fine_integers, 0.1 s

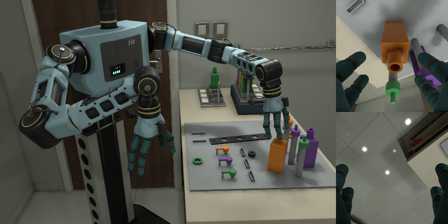R 471 -232 247, 0 0 -100, 0 100 0, 112, tips 19 -66 131, 19 66 131, -19 66 131, -19 -66 131. L 638 238 177, 24 3 -97, -12 99 0, 68, tips 18 42 131, 19 -42 131, -19 -42 131, -19 42 131. Base. Camera 987 -733 720, -61 67 -43, 76 65 -4
47108,-23234,24665,1,-31398,-1,11170,1857,-6586,13115,1857,6571,13121,-1857,6571,13121,-1857,-6571,13121,63766,23811,17713,-1749,28882,164,6795,1839,4178,13064,1857,-4237,13097,-1857,-4241,13116,-1857,4180,13087,0,0,0

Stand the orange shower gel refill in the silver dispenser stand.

47065,-23189,24693,0,-31397,-3,11170,1857,-6583,13117,1857,6567,13123,-1857,6567,13123,-1857,-6567,13123,63765,24055,17330,-1780,28791,164,6812,1840,4221,13058,1857,-4289,13092,-1857,-4259,13103,-1857,4283,13089,-23,1,0
